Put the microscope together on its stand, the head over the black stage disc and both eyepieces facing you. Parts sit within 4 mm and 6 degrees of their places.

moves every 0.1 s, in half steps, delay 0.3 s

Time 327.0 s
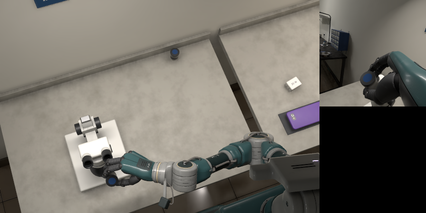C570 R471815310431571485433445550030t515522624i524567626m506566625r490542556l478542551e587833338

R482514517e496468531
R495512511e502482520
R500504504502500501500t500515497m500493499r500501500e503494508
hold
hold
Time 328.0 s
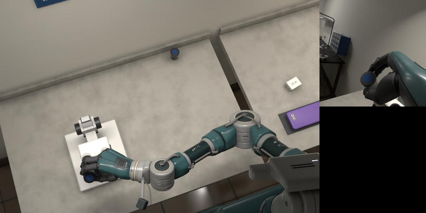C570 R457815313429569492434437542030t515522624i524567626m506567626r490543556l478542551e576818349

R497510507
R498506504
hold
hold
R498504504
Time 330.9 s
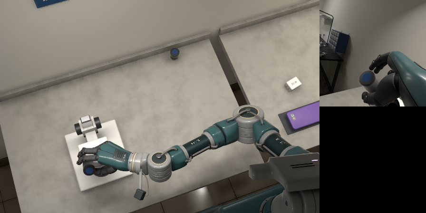C570 R455822320429570492434438541053t515513624i524581625m507581625r490541566l479539559e579816352

R553454519496508500500e534480529
R555472535492516499500e541496521
R562492555486524497500e553508513
R568504571482530497500e566516507
R571514581481532499500e572520503
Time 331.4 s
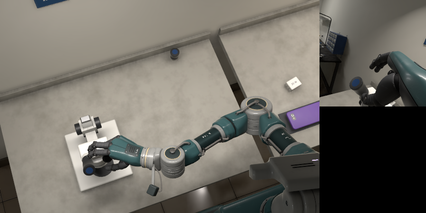C570 R466811322429570493435438544060t515510624i524584625m507584625r490541566l479539559e585812358

R569522584483532500500e574522500
R567530585483532500500e572522493
R563532584483532500500e569520489
R561538583482532501500e566518486
R559542584483532504500e562518484
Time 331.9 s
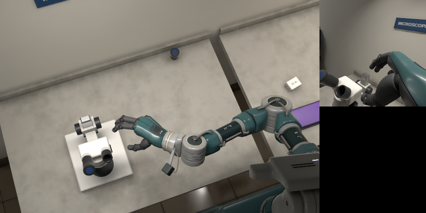C570 R484813342429571501449447568060t515510624i524584625m507585625r490541566l479539559e602816360

R556546585483532504500e559516483
R554548585485532505500e551514480
R552548584485532505500
R550550583487532505500
R548554584486530507500
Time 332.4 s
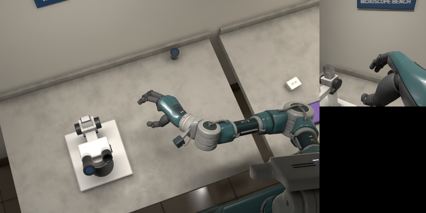C570 R500823365429570510472459587060t515510624i524584625m507585625r490541566l479539559e619821356

R546556583486530507500e526512483
R546556583485532509500e519510486
R544554583487532510500e509512484
R541558584489532511500e500516483
R540558583489532511500e493516484
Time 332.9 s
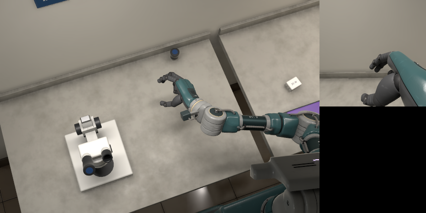C570 R514837389430568520500471596060t515510624i524584625m507585625r490541566l479539559e629825350

R539560585489534511500e484516487
R537558584490534513500e476516490
R535560583490534513500e467516491
R533560585492534514500e457514493
R530558581492534514500e449510499
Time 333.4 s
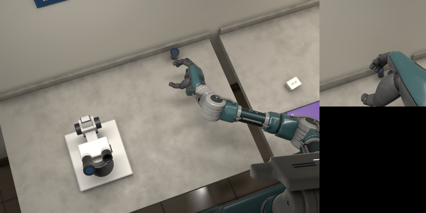C570 R525852412431564533530484594060t515510624i524584625m507585625r490541566l479539559e629828346

R526554575495532513500e445506503
R517540559495524511500
R510526539497516507500
R506510517498510504500
hold
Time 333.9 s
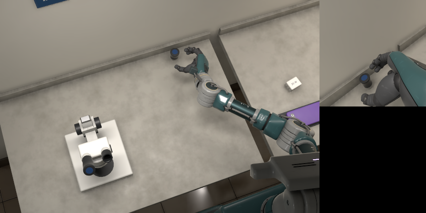C570 R534868435435559549558497581060t515510624i524584625m507585625r490541566l479539559e618832345

hold
hold
hold
hold
R498498499
hold
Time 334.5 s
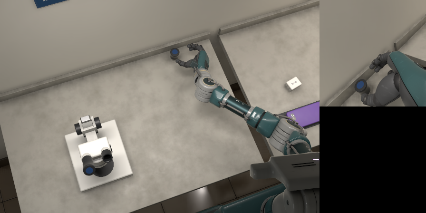C570 R536872441437557553565500576060t515510624i524584625m507585625r490541566l479539559e613832346

hold
R497498497
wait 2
R496508500
R490518504
R482530508
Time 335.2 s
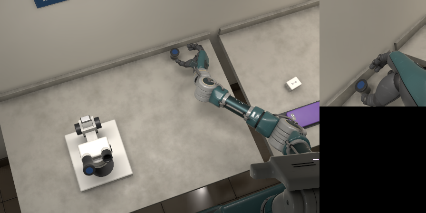C570 R536872441437558553565500576060t515510624i524584625m507585625r490541566l479539559e613832346

R479536509
R476532512
R476524516
R478516517
R483514510
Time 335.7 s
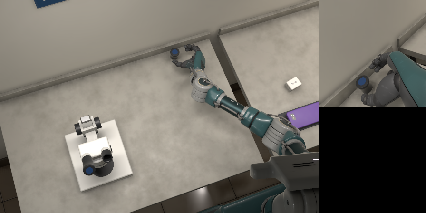C570 R533878443437557553564500576060t515510624i524584625m507585625r490541566l479539559e606831346

R491506505
R496502498
hold
hold
hold
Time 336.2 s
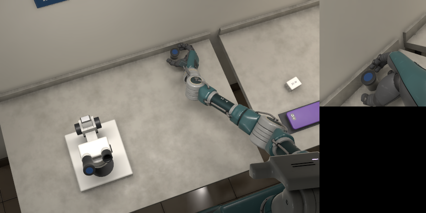C570 R528883447437557553564500576060t515510624i524584625m507585625r490541566l479539559e596829347

hold
Rt500506500i500495500m500495500
hold
Ri500495500m500495500
Rt500504500i500495500m500495500
Rt500504500i500495500m500495500
Ri500495500m500495500
Rt500504500i500495500m500495500
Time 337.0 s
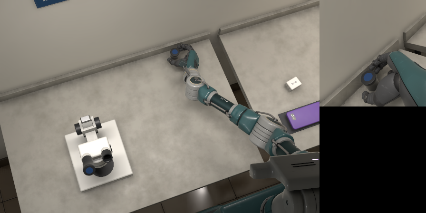C570 R528883447437558553565500576050t515515624i524579625m507580625r490541566l479539559e596828347

Rt500504500i500495500m500495500
Rt500504500i500495500m500495500
Rt500504500i500495500m500495500
Rt500504500i500495500m500495500
Rt500501500i500499500m500499500
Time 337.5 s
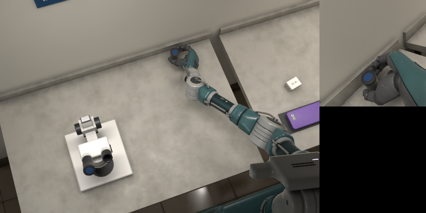C570 R528883447437558553565500576038t515520624i524572625m507572625r490541566l479539559e596828347

Rt501507499i499498499m500498499r500500499l500500499
Rt501513497i499496498m499496498r500500497l500500497
Rt501516496i499493498m499494497
Rt501514497r500500497
Rt501514497i499492499m500493498r500500497l501501498
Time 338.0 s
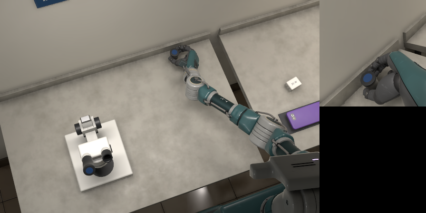C570 R528883447437558553565500576032t515522625i524569625m507569625r490541566l479539559e596828347

Rl501501498
R499490497r500500497l501501498
R499474497r500500497l500500498
R496460488503496497500
R491452470504490495500r500501497l500500498e540506501
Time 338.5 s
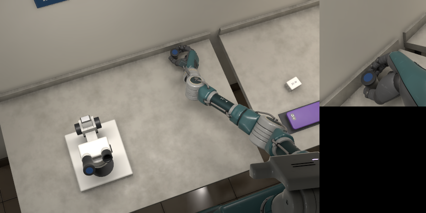C570 R528883447437558553565500576030t515523624i524568626m506569625r490541561l479540555e596828347

R486456460505486493500e541506500
R486464464504486495500e532504500
R488478476503490497500t500514497r500501498l500501499e518502499
Re506500500
R498498495
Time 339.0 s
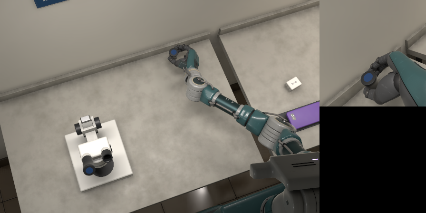C570 R526873441436558550559496581030t515523624i524568626m506569625r490541557l479540552e604830347

R499498497
hold
R495494491503498499500
R490488481503494497500
R483478463504488495500
R475466445507482492500
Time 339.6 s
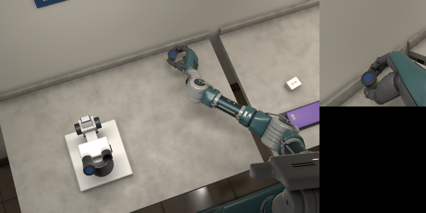C570 R525871439435558548556495582030t514523624i524568626m506569625r490542556l478541551e607830347

R470458430510476491500e536502497
R467452417511474489500e537498500
R466446415511474489500e534498501
R466442413512474492500e528498501
R467442411511476494500e523496501
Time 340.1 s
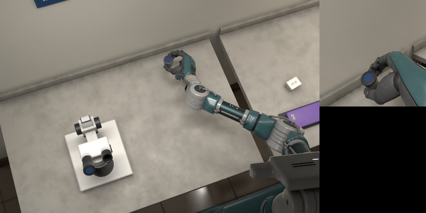C570 R520865428432560543545487588030t514523624i524568626m506569625r490542556l478541551e613832345

R469442412511476494500e518496503
R469442412511476494500e514496503
R471442413511478494500e509494506
R469442412513480495500e501494507
R470442410513478495500
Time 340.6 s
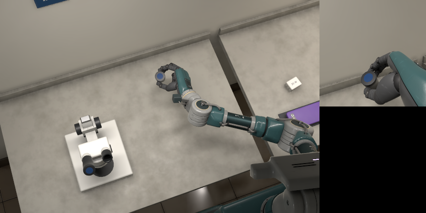C570 R511850405428561533523475594030t514523624i524568626m506569625r490542556l478541551e620831345

R470442410510478496500
R472444411510480496500
R470444410512480496500e480494507
R470444410512480498500t502514497r499501500l500501499e476492512
R470446410512480498500e470494509
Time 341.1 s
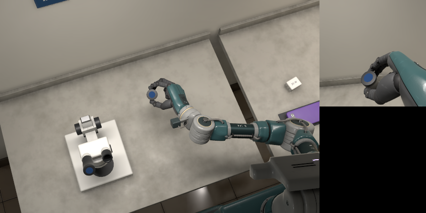C570 R504835382426562526503465593030t514523624i524568626m506569625r490542556l478541551e620830346

R469448407512478498500e465496507
R469450407514478497500e459496505
R467452407513480499500e454496503
R466456404513478499500e448494500
R462460402515476500500e446494500
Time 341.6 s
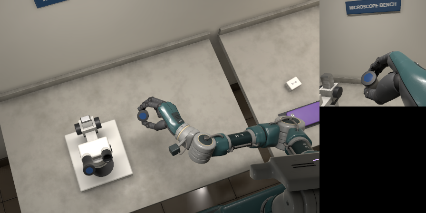C570 R496820358423561518485455588030t514523624i524568626m506569625r490543556l478542551e612829348

R459468405515476500500e444494499
R456478407517476500500e444492494
R455490415516476502500e453494494
R454504427516476502500e464494494
R456520443514478503500e476498495
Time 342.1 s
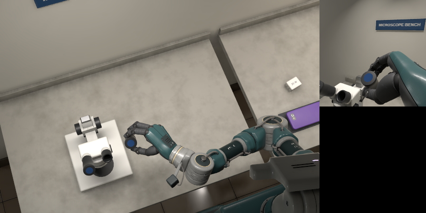C570 R486809334421560511468444577030t515523624i524568626m506568625r490543556l478542551e598828348

R461532458512482503500e487500495
R470536479508486501500e499500497
R479530498506492502500e506500500
R491522507
hold
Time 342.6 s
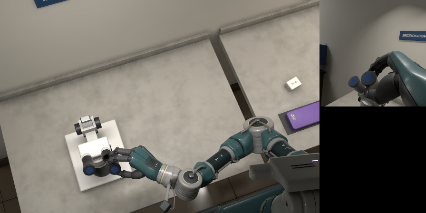C570 R475812316418557503456434561030t515523624i524568626m506568625r490543556l478542551e589827346

R501500498500498500500
hold
hold
R500502506501502498500
R499504513503504497500
